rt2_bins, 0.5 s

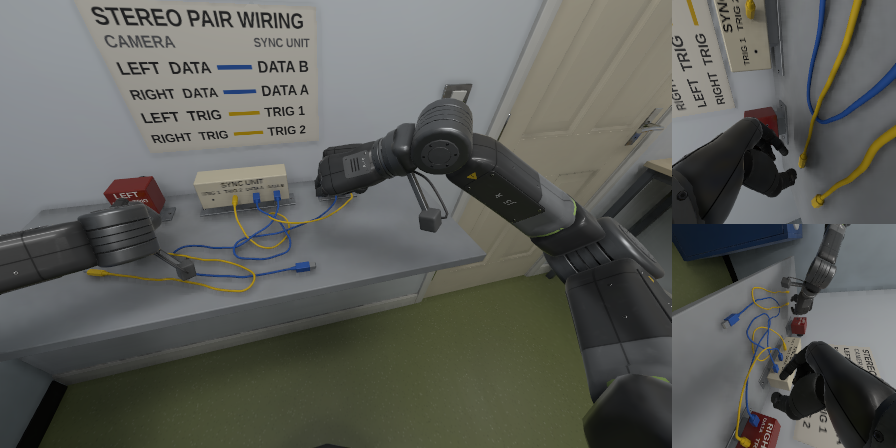R 515 -123 132, 71 0 -71, 0 100 0, 10, tips 15 29 124, 15 65 125, 6 44 74, -10 40 66, -22 39 60. L 567 301 37, 23 76 -60, -96 29 0, 11, tips 15 -28 124, 15 -65 125, 6 -43 74, -10 -40 66, -21 -39 60. Base. Camera 129 -22 395, 73 -20 -66, -24 -97 3

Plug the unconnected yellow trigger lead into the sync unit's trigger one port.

0 128 128 128 128 128 128 229 128 128 128 128 128 128 128 128 128 128 128 128 128 128 128 129 132 110 128 128 132 227 128 128 128 128 128 128 128 128 128 128 128 128 128 128 128 128 128 128
